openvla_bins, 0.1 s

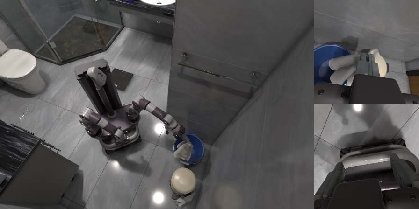R -298 339 1611, 0 50 87, -92 34 -19, 94. L 224 268 1373, 64 71 29, -42 64 -65, 4. Camera 1950, 0 -50 -87

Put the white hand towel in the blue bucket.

128 128 128 128 128 128 255 141 117 130 132 134 123 0
